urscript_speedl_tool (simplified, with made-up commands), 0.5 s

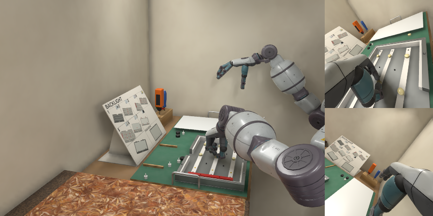R 381 324 1639, -37 93 9, -90 -38 20, 119, tips 21 -14 152, 30 130 154, 6 130 155. L 229 573 1191, 0 100 0, 46 0 -89, 1, tips 24 -42 133, 27 -72 135, 9 -54 83. Base. Camera 599, 0 28 96, 100 1 0

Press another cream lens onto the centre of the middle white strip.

right: speedl(in_tool([0.000, 0.000, 0.000, 0.00, 0.00, 0.00]), a=5)
right: rq_move(0)
right: set_thumb([0.000, 0.000, 0.000])
right: set_index([0.000, 0.000, 0.000])
right: set_middle([0.000, 0.000, 0.000])
left: speedl(in_tool([0.001, 0.000, 0.009, 0.00, 0.00, 0.00]), a=5)
left: rq_move(254)
left: set_thumb([0.001, -0.002, -0.001])
left: set_index([0.001, 0.002, -0.002])
left: set_middle([0.000, -0.001, -0.003])
set_base([0.000, 0.000, 0.000])
